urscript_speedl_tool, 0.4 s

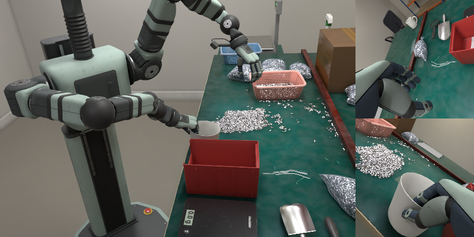R -1 649 1062, 12 92 38, 99 -12 -1, 0, tips 14 32 104, 18 42 105, 4 40 104, -10 42 102. L 215 453 1085, 0 100 0, -63 0 78, 36, tips 13 -15 104, 18 -64 106, 4 -63 105, -10 -64 102. Camera 1487, -4 48 87, 100 8 0

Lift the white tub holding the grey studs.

speedl(in_tool([0.030, 0.016, -0.106, -0.02, -0.01, 0.07]), a=5) # right
rq_move(255) # right
set_thumb([-0.002, -0.013, 0.009]) # right
set_index([0.001, 0.006, 0.004]) # right
set_middle([0.000, 0.004, 0.002]) # right
set_ring([-0.001, 0.003, 0.001]) # right
speedl(in_tool([0.000, 0.000, 0.000, 0.00, 0.00, 0.00]), a=5) # left
rq_move(140) # left
set_thumb([0.000, 0.000, 0.000]) # left
set_index([0.000, 0.000, 0.000]) # left
set_middle([0.000, 0.000, 0.000]) # left
set_ring([0.000, 0.000, 0.000]) # left
